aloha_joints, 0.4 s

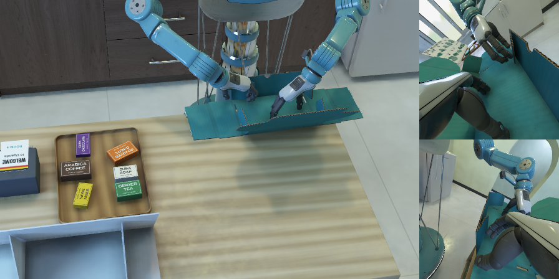R joints 39 32 -54 81 88 -65 -49, 399 -105 828, -26 12 -96, 18 98 7, 52, tips 15 13 124, 21 80 125, 4 81 125. L joints 36 16 -46 78 52 -59 -35, 478 37 816, 2 -1 -100, -39 92 -1, 88, tips 15 6 124, 21 -98 126, 4 -97 124. Torso joints 368. Base. Camera 1845 -529 2222, -67 16 -73, 18 98 5
[0.633, 0.273, -0.801, 1.361, 0.913, -1.024, -0.604, 0.92, 0.015, 0.006, 0.124, 0.021, -0.098, 0.126, 0.004, -0.097, 0.124, 0.683, 0.558, -0.938, 1.421, 1.532, -1.142, -0.864, 0.54, 0.015, 0.013, 0.124, 0.021, 0.080, 0.125, 0.004, 0.081, 0.125, 0.368, 0.000, 0.000, 0.000]

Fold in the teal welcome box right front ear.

[0.630, 0.267, -0.806, 1.329, 0.914, -1.016, -0.619, 0.89, 0.015, 0.004, 0.125, 0.021, -0.097, 0.126, 0.004, -0.098, 0.126, 0.688, 0.573, -0.884, 1.350, 1.603, -1.153, -0.977, 0.54, 0.015, 0.014, 0.124, 0.021, 0.080, 0.125, 0.004, 0.080, 0.125, 0.368, 0.000, 0.000, 0.000]
